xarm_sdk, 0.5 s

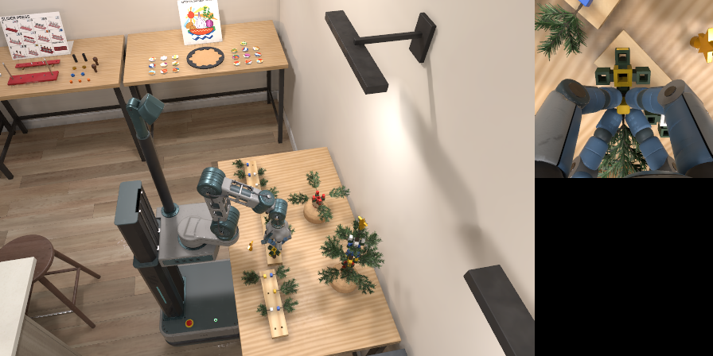R 442 -113 128, 0 0 -100, 0 100 0, 13, tips 0 -16 157, 16 0 157, 0 16 157, -16 0 157. Base. Camera 303 -984 1665, 7 63 -77, 99 -12 -1
arm.set_servo_cartesian([442.2, -113.2, 128.4, 179.9, -0.3, 179.8])
arm.set_gripper_position(68)
arm.move_thumb(0.0, -16.3, 157.0)
arm.move_index(15.7, 0.0, 157.0)
arm.move_middle(0.0, 15.6, 156.5)
arm.move_ring(-16.2, 0.0, 156.9)
base.move(0.0, 0.0, 0.0)

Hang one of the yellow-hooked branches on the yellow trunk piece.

arm.set_servo_cartesian([441.5, -111.8, 118.6, 179.9, -0.3, 179.8])
arm.set_gripper_position(0)
arm.move_thumb(0.0, -5.4, 151.5)
arm.move_index(-0.3, -2.0, 148.0)
arm.move_middle(-1.0, 1.6, 149.5)
arm.move_ring(0.8, -2.0, 146.9)
